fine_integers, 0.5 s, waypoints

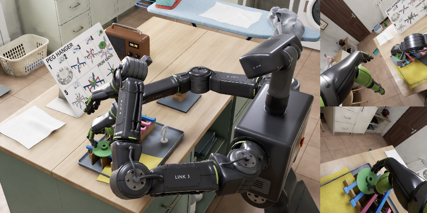R 606 120 102, 0 0 -100, 87 50 0, 42, tips 15 19 124, 23 75 126, 7 76 125, -10 40 66, -21 39 60. L 470 234 378, 0 0 -100, -100 0 0, 96, tips 15 12 123, 21 -106 124, 4 -106 125, -13 -107 122, -28 -104 102. Base. Camera -164 1040 1162, 39 -70 -60, -87 -49 0
60602,12013,10230,-15707,-27165,24,4193,1525,1859,12429,2328,7546,12565,675,7559,12522,-1023,4004,6631,-2146,3888,5995,47013,23440,37801,22186,-22194,-6,9600,1501,1196,12309,2112,-10563,12424,398,-10617,12530,-1257,-10692,12153,-2816,-10435,10223,0,0,0

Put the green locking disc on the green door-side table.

60562,12003,9559,-15704,-27175,18,4219,1520,1906,12442,2325,7552,12563,678,7566,12519,-1032,4083,6580,-2105,3888,6024,47019,23448,37792,22185,-22192,-5,9600,1500,1195,12310,2112,-10563,12425,398,-10616,12531,-1257,-10692,12153,-2816,-10435,10224,-18,12,1
